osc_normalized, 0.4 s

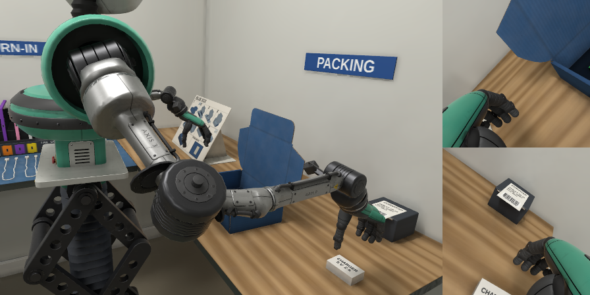R 536 -386 101, 2 11 -99, 99 11 3, 72, tips 15 3 124, 21 90 126, 4 90 126, -13 91 122, -28 92 108. L 399 300 152, 0 0 -100, -98 18 0, 73, tips 15 -3 125, 21 -91 125, 4 -91 126, -12 -91 122, -27 -93 108. Base. Camera -38 -843 524, 42 86 -30, 90 -42 4

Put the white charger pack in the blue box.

[0.003, 0.003, -0.057, 0.005, 0.003, 0.002, -0.50, 0.000, 0.000, 0.000, 0.000, 0.000, 0.000, 0.000, 0.000, 0.000, 0.000, 0.000, 0.000, 0.000, 0.000, 0.000, 0.000, 0.000, 0.000, 0.000, 0.000, 0.000, -0.53, 0.000, 0.000, 0.000, 0.000, 0.000, 0.000, 0.000, 0.000, 0.000, 0.000, 0.000, 0.000, 0.000, 0.000, 0.000, 0.000, 0.000, 0.000]
